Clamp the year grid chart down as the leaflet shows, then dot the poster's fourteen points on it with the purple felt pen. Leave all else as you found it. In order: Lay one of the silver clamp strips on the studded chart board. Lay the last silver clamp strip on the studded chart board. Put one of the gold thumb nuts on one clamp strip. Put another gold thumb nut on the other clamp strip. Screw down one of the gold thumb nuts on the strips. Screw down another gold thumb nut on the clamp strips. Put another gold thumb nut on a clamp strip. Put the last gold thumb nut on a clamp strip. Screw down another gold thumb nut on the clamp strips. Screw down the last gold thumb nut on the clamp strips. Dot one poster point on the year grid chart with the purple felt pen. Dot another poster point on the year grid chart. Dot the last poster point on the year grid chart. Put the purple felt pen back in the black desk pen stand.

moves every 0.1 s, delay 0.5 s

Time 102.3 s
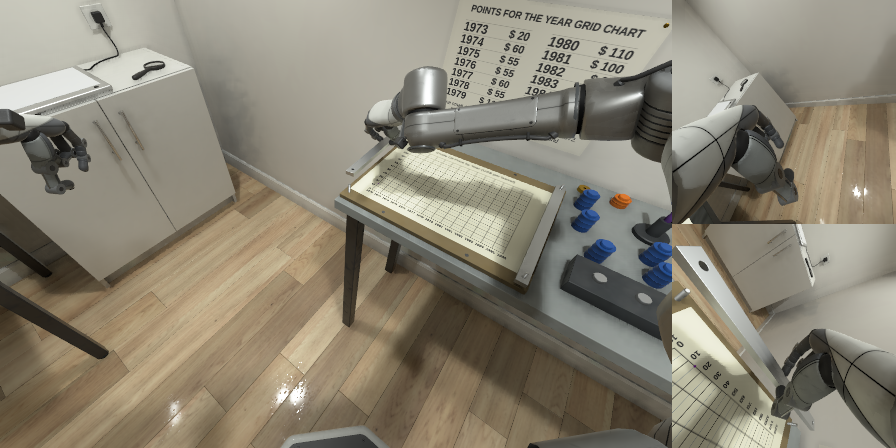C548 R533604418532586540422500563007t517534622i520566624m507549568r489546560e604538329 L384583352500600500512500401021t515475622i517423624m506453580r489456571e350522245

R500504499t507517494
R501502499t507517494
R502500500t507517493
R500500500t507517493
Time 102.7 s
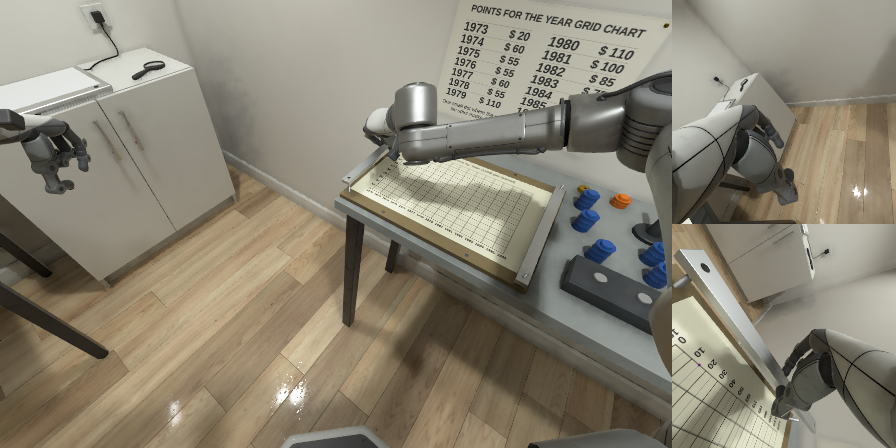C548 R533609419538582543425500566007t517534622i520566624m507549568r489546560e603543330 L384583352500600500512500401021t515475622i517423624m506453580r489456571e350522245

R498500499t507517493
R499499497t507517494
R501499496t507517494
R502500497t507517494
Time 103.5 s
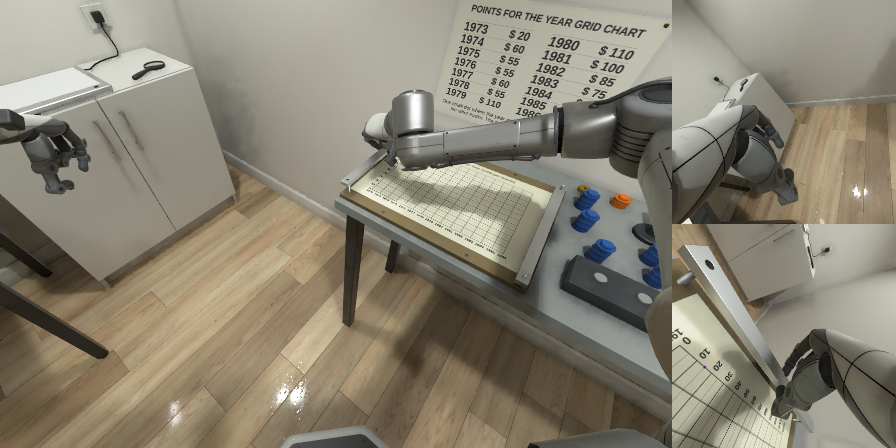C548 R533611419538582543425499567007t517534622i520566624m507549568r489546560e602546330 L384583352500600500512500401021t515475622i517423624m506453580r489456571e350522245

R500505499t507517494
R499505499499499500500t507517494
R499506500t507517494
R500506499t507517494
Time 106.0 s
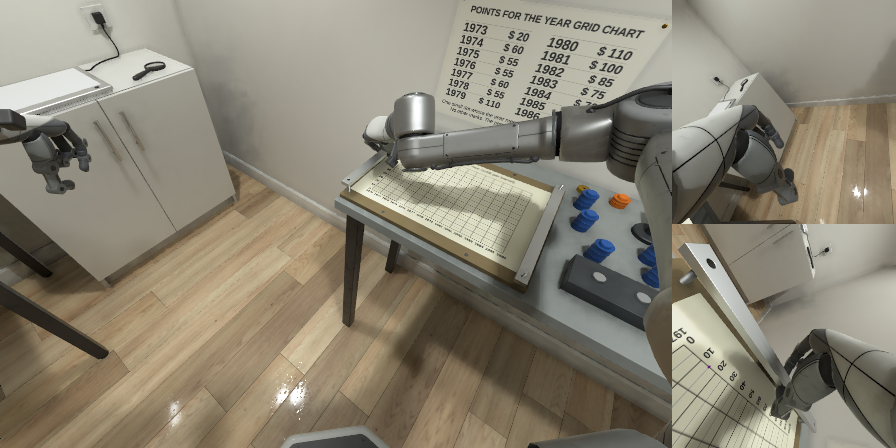C548 R533613419536584541425499566007t517534621i519566623m507549568r489546560e602547330 L384583352500600500512500401021t515475622i517423624m506453580r489456571e350522246

Rt507517494
Rt507517494
Rt507517494
Rt507517494
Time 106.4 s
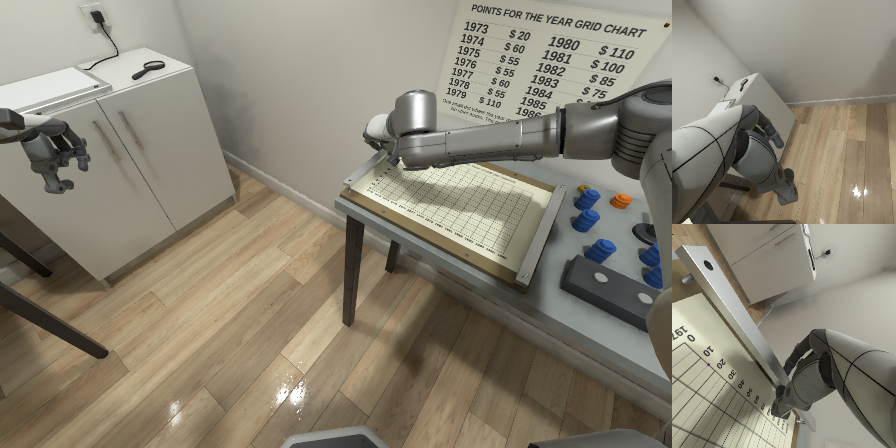C548 R533612418536583542424500565007t517534622i519567624m507549568r489546560e603545330 L384583352500600500512500401021t515475622i517423624m506453580r489456571e350522245

Rt507517494
Rt507517494
Rt507517494
Rt507517494
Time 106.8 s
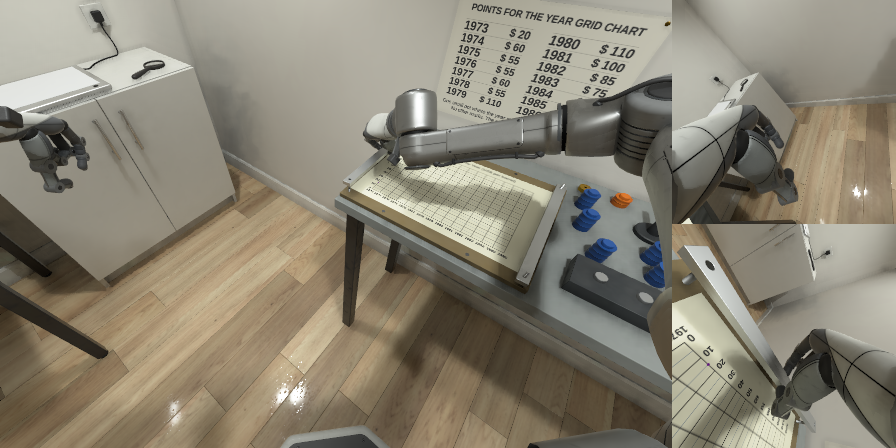C548 R533612419536583542424500565007t517534622i519566624m507549568r489546560e603544330 L384582352500600500512500401021t515475622i517423624m506453580r489456571e350522245

Rt507517494
R500499499t507517494
R500500500t507517494
Rt507517494
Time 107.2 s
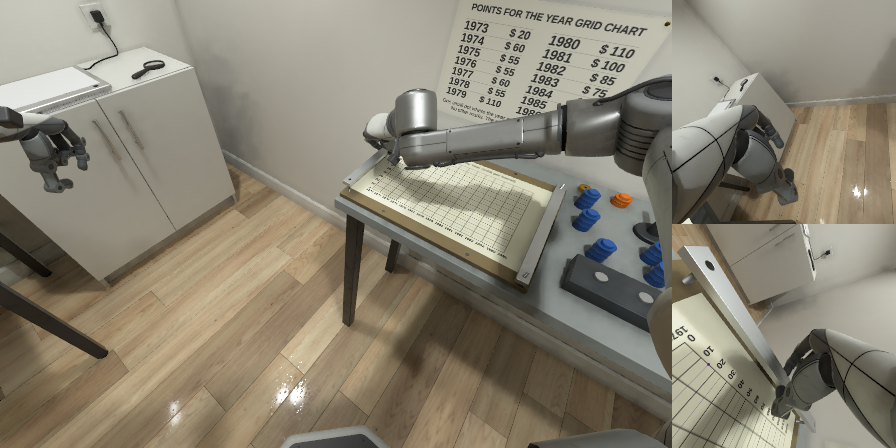C548 R533612419536583542424500565007t517534622i519566624m507549568r489546560e602544330 L384582352500600500512500401021t515475622i517423624m506453580r489456571e350522245

R501500498t507517494
R501500498501499500500t507517494
R501501498t507517494
R501501499500500500500t507517494
R500501499t507517494
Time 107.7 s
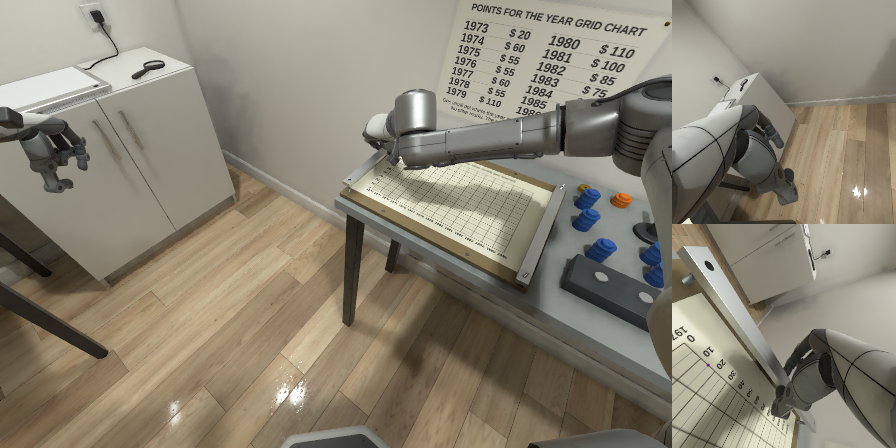C548 R533612419536583542424500565007t517534622i519566624m507549568r489546560e602545330 L384582352500600500512500401021t515475622i517423624m506453580r489456571e350522245

R500501499t507517494
R500501500t507517494
Rt507517494
R501500499t507517494
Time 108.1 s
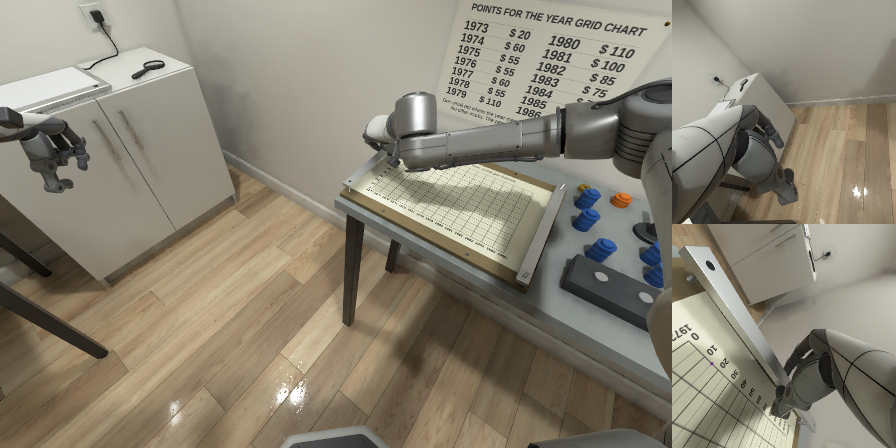C548 R533613418536583543424499564007t517534622i519567624m507549568r489546560e603545330 L384582352500600500512500401021t515475622i517423624m506453580r489456571e350522245

R501501499t507517494
Rt507517494
R501500498t507517494
R501501498499500501500t506517494
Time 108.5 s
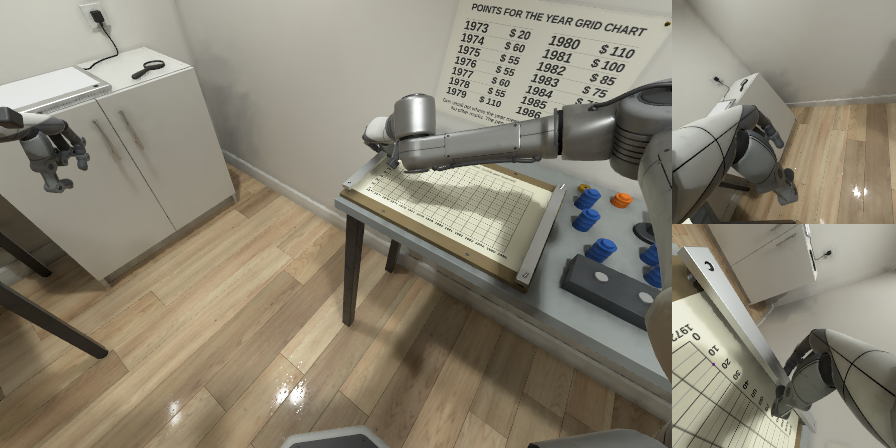C548 R533614419536583543424500565007t517534622i519566624m507549568r489546560e602546330 L384582352500600500512500401021t515475622i517423624m506453580r489456571e350522245

R501501499t506517494
R501501500499500501500t506517494
R500501499t506517494
Rt506517494
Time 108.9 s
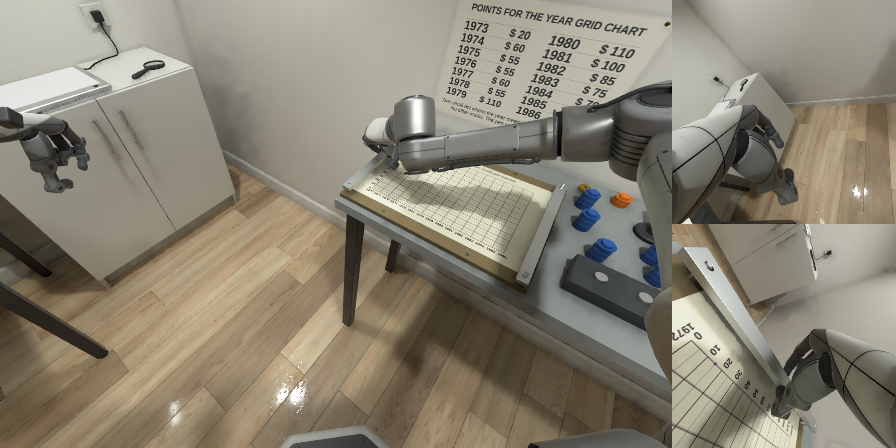C548 R533614419536583543424500565007t517534622i519566624m507549568r489546560e602547330 L384582352500600500512500401021t515475622i517423624m506453580r489456571e350522245

Rt506517494
Rt506517494
Rt506517494
Rt506517494
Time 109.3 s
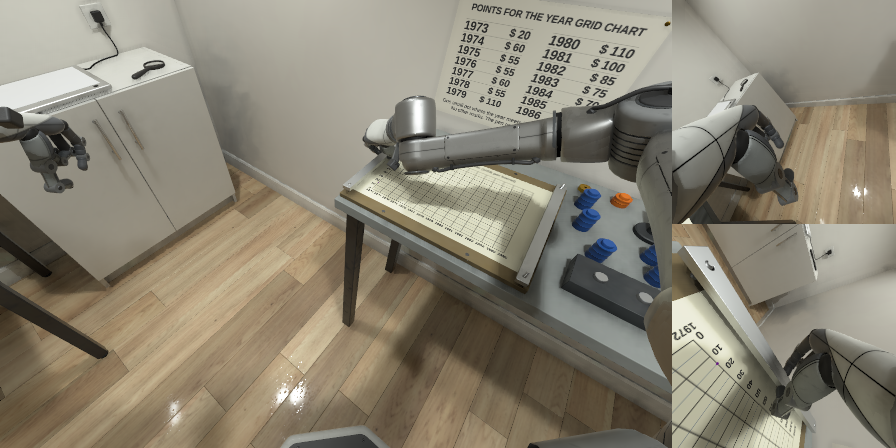C548 R533616419535584541424500565007t517534622i519566624m507549568r489546560e602547330 L384582352500600500512500401021t515475622i517423624m506453580r489456571e350522245

Rt506517494
Rt506517494
Rt506517494
R501499499t506517494
R501502499t506517494
R501505499t505513496i502488495
R500504499t502504499i501496499
Rt500499500i500501500
hold
R501498499t500499500
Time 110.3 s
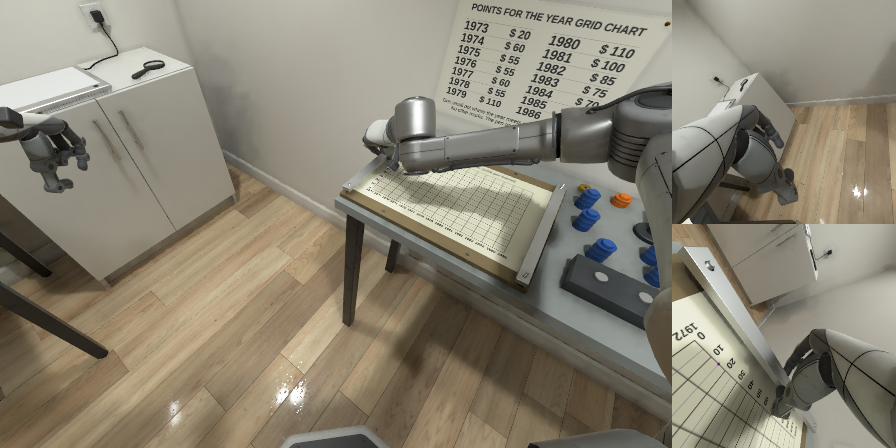C548 R533616419535584541424500565007t517534622i519566624m507549568r489546560e602547330 L384582352500600500512500401021t515475622i517423624m506453580r489456571e350522245

Ri500500499
R501499499499500500500t500497500i500503500
Rt499495499i499506499m500499504r500499503
Rt499495500m500499506r500499506
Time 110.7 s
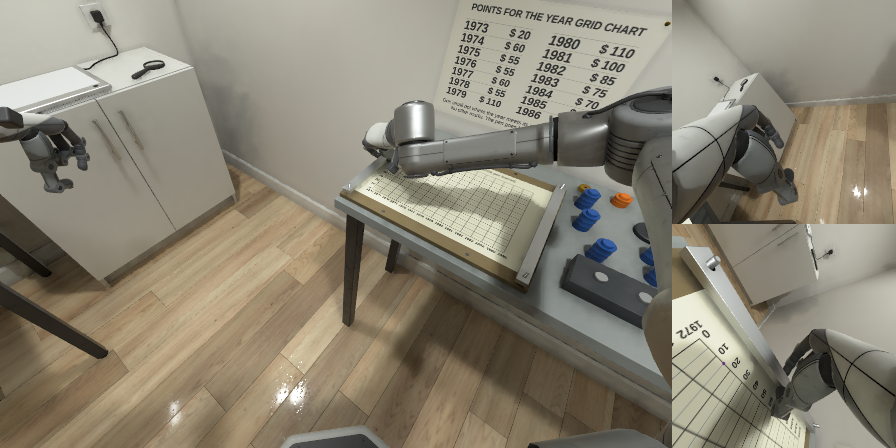C548 R533618419535584541424500565009t517533622i519568624m507549568r489546560e602549330 L384582352500600500512500401021t515475622i517423624m506453580r489456571e350522245

Rt500498500i499503500m500500506r500499507
Rm500500507r500499506
Ri500499500m500500506r500499505
Ri500499500m500499505r500499504
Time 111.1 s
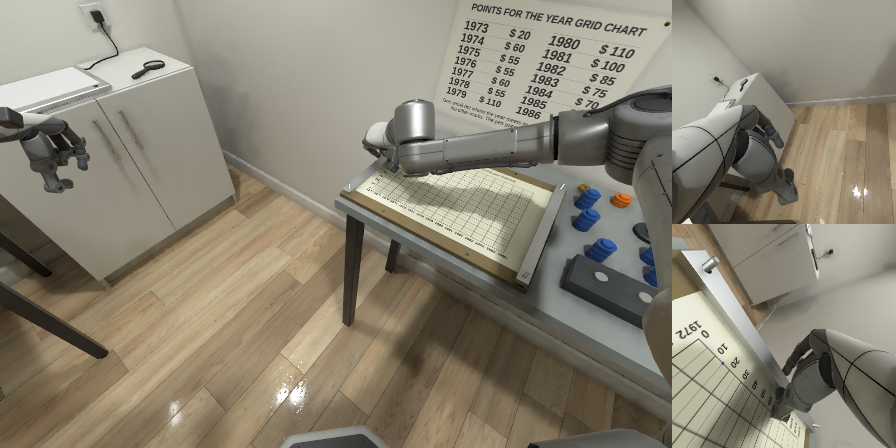C548 R533618419535585541424500565012t516531622i519570624m507549568r489546560e602548330 L384582352500600500512500401021t515475622i517423624m506453580r489456571e350522245

Rr500499503
hold
R501498499
R501491499 L501500501500497500500
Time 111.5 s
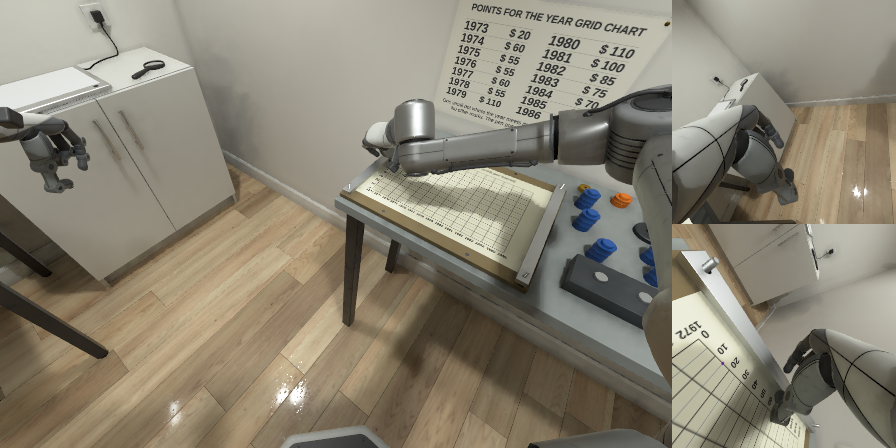C548 R533618419535585541424500565017t516528622i518574624m507548576r489545568e602548330 L384582352500600500512500401021t515475622i517423624m506453580r489456571e350522245

R501482499t500498500i500502500 L501502503500494500500
R502468499500500501500t499496500i499504500 L501505506500489500500
R506456498499501502500 L500508509500485500500
R518452495497502504500e513463489 L501509511501483501500
R531456492494503505500e520464483 L501509511501482501500
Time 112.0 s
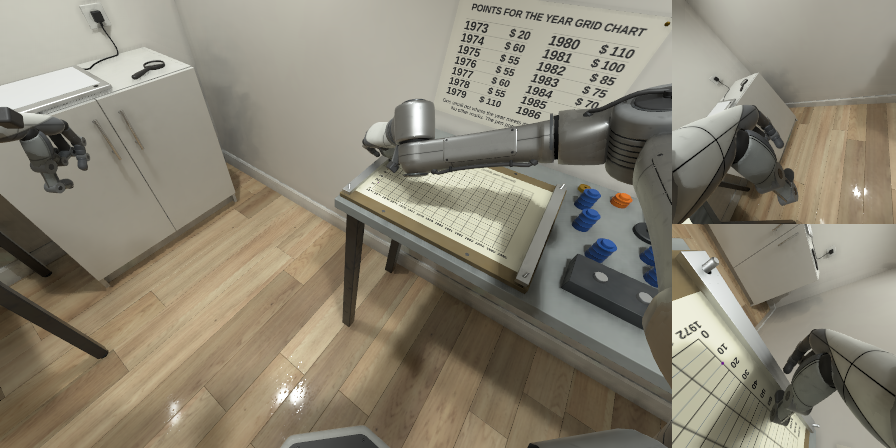C548 R533617419535585541424500565016t516528622i518573624m507547580r489543571e602548330 L384582352500600500512500401021t515475622i517423624m506453580r489456571e350522245

R538459490493504507500e523468479 L502509511500482501500
R540461489492504508500 L501509511500482500500
R540460489492504508500 L501509512500482500500
R540460489492504507500 L501509511500481501500
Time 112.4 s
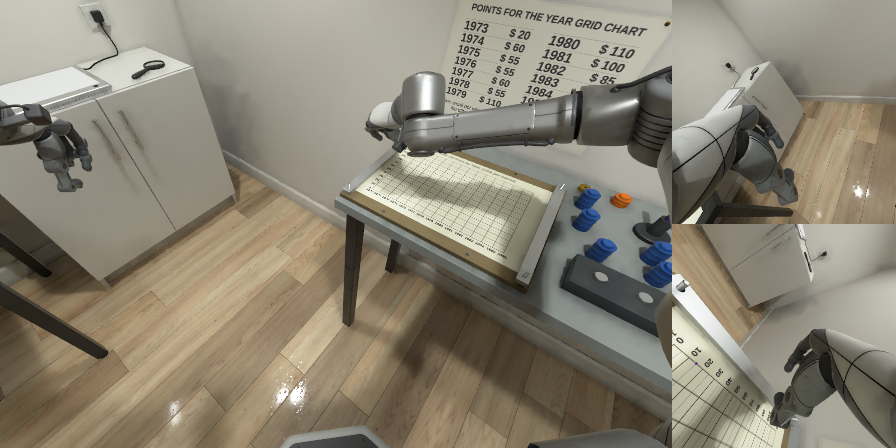C548 R535603418533586540424499565021t515525622i517577624m507547580r489543571e604540329 L383585356501600499530499405021t515475622i517423624m506453580r489456571e350523250

R540460489492505507500 L501510511500481501500
R540461489492505508500 L500510511500482501500
R540461489492504508500 L500509511500482501500e512506528
R540461489492504507500 L501509511500482501500e513504527
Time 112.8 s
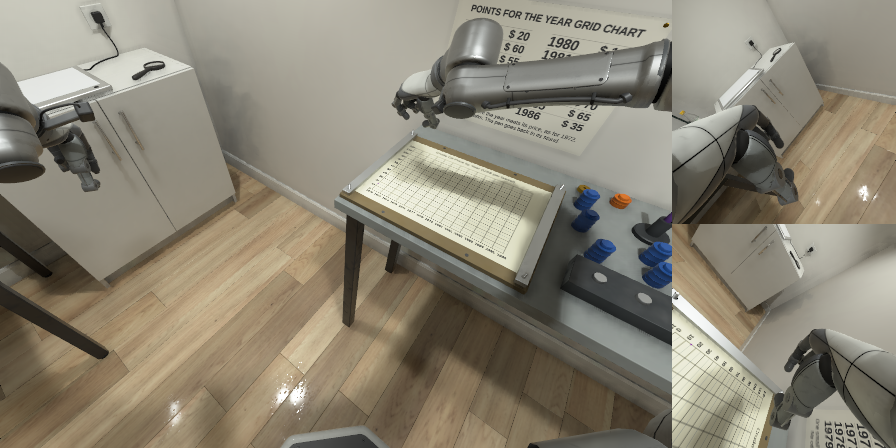C548 R550587414526592530428498569022t515524622i517577624m507547580r489543571e614527319 L383590361501600500554499416021t515475622i517423624m506453580r489456571e352526260

R540460489492504507500 L501509511500482500500
R540461489492504508500 L500510511500482500500
R539462490492504507500 L500509511500482501500
R536464490492504507500 L500509511500482501500
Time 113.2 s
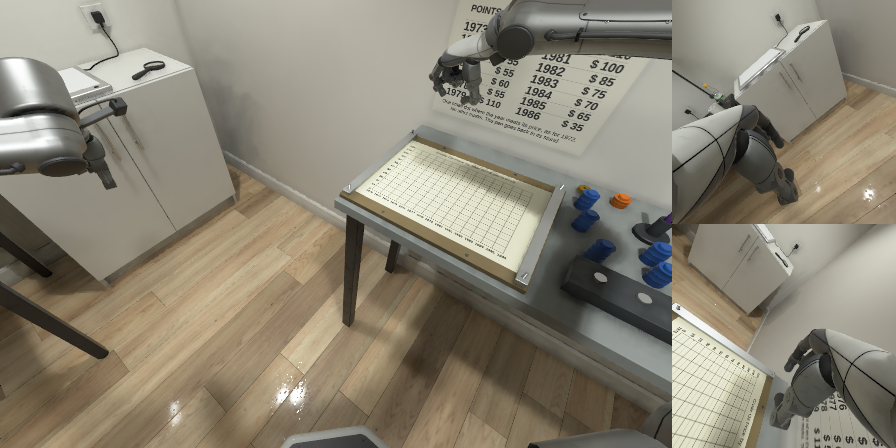C548 R566570409517597518433498574022t515524622i517577624m507547580r489543571e623518309 L383595366500600500575500434021t515475622i517423624m506453580r489456571e355530271

R528473492494503505500e497492499 L500509511500482501500
R518482494496502503500 L500509510500483500500
R509490497 L500507508500488500500
L500504505500492501500
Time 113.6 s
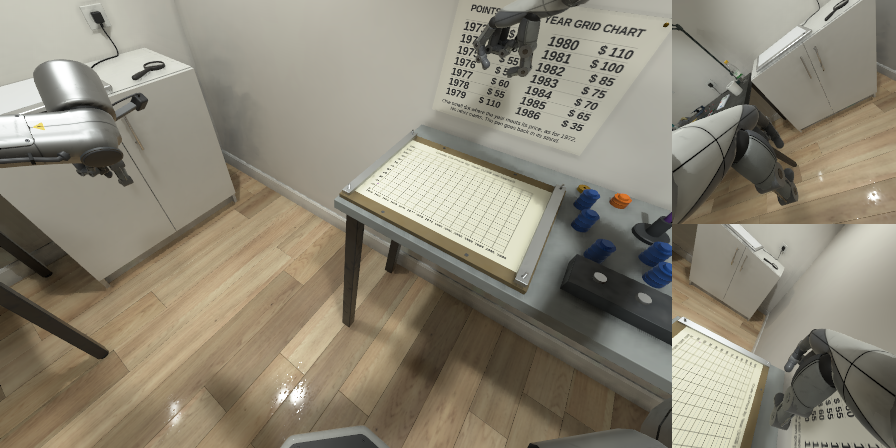C548 R580556405508599509436498577022t515524622i517577624m507547580r489543571e627514301 L383598370501600500589499454021t515475622i517423624m506453580r489456571e360532281

hold
hold
L499499499501500500500
hold
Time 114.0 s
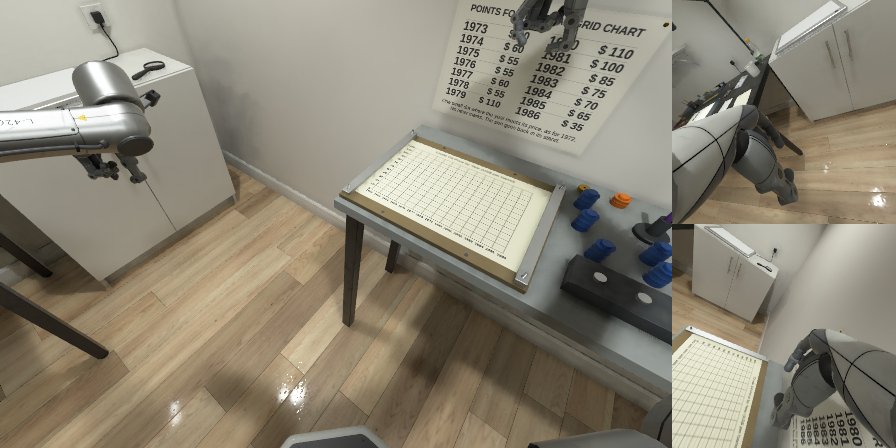C548 R592544402500600500440500580022t515524622i517577624m507547580r489543571e628511299 L383603376501600500598499481021t515475622i517423624m506453580r489456571e367536291

hold
hold
hold
R499499499
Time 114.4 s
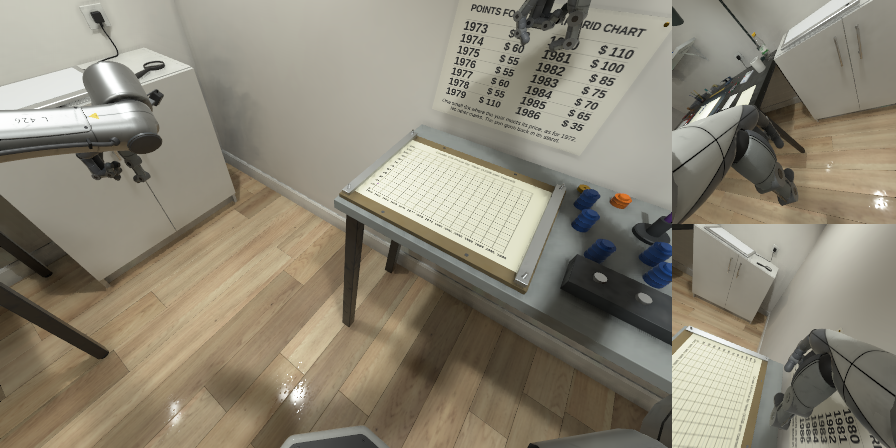C548 R593544401500600500440500580022t515524622i517577624m507547580r489543571e628511299 L383604377500600500599500486021t515475622i517423624m506453580r489456571e369537294

R498499499
hold
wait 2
B500499498
B501496492
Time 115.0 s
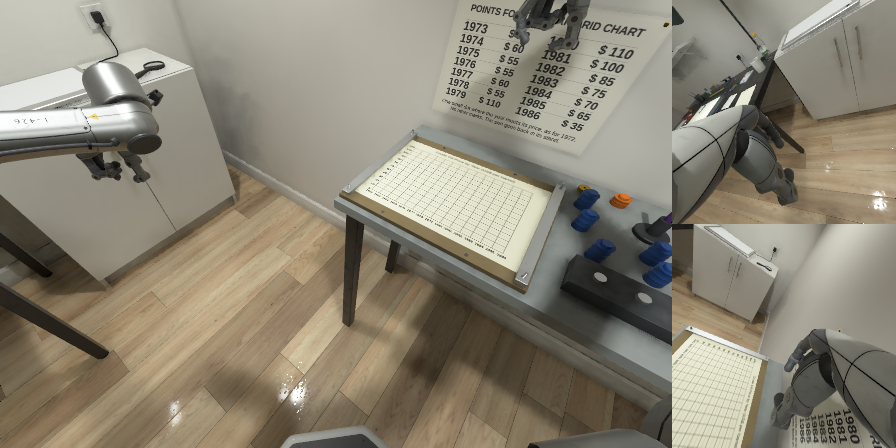C548 R593544402500600499440500580022t515524622i517577624m507547580r489543571e627511299 L383604377500600500599500486021t515475622i517423624m506453580r489456571e369537294

B503491482
B504486472
B505481464
B506477455
B507473447
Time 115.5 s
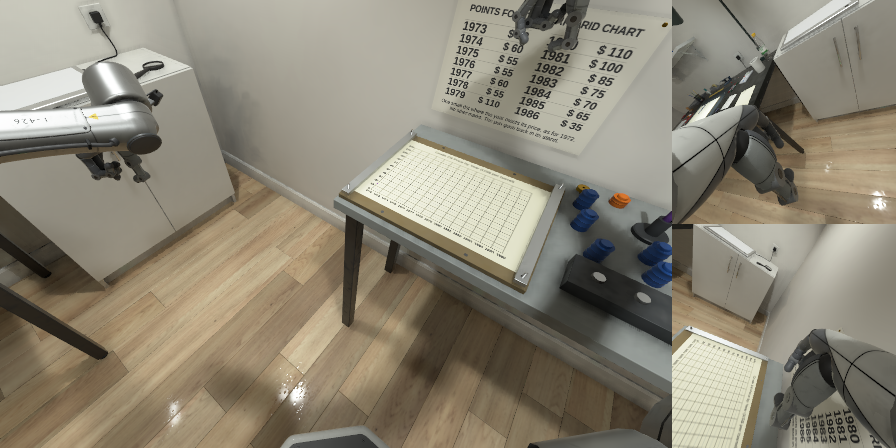C548 R592544402500600499440500580022t515524622i517577624m507547580r489543571e627511299 L383604377500600500599500486021t515475622i517423624m506453580r489456571e369537293

B507469439
B508466433
B509464428
B509461424
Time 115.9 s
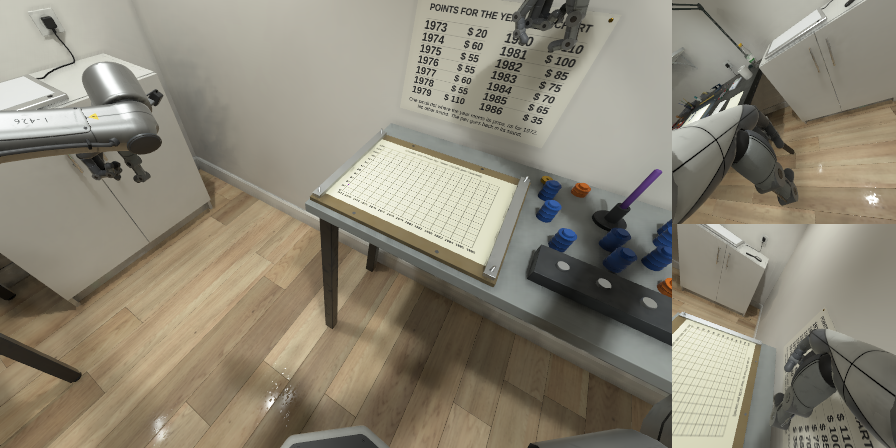C548 R593544402500600499440501580022t515524622i517577624m507547580r489543571e625511300 L383604377500600500599500486021t515475622i517423624m506453580r489456571e367537291

B509459420
B509458418
L501498498 B509458417
B509458417
